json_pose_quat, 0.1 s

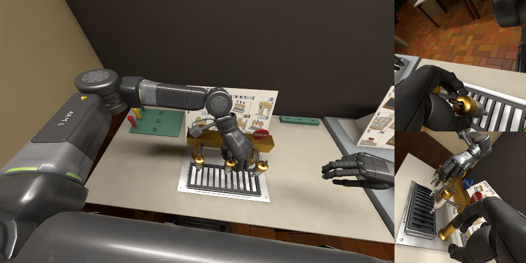R 252 -388 222, 14 38 -91, 31 86 40, 26, tips 15 26 124, 24 67 126, 7 68 126, -10 40 66, -21 39 60. L 280 -85 198, 0 0 -100, 65 76 0, 29, tips 14 -24 124, 24 -69 125, 6 -68 126, -10 -42 56, -22 -42 51. Base. Head 7 52. Camera 75 5 629, 60 8 -80, 12 -99 -1
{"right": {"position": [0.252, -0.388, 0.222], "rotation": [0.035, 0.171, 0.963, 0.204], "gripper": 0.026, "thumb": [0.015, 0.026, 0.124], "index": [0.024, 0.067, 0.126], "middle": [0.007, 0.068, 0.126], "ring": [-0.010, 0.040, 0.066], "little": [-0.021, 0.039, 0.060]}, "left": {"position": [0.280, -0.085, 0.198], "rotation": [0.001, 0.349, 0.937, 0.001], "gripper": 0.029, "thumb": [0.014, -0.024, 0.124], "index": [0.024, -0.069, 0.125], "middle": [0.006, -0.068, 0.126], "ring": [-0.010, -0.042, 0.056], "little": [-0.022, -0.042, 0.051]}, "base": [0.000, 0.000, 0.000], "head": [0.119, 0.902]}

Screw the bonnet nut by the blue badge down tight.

{"right": {"position": [0.252, -0.387, 0.222], "thumb": [0.015, 0.025, 0.124], "index": [0.024, 0.066, 0.126]}, "left": {"rotation": [0.001, 0.428, 0.904, 0.002], "gripper": 0.015, "thumb": [0.015, -0.035, 0.122], "index": [0.024, -0.065, 0.124], "middle": [0.006, -0.061, 0.124], "ring": [-0.011, -0.042, 0.056], "little": [-0.021, -0.042, 0.051]}, "head": [0.116, 0.902]}
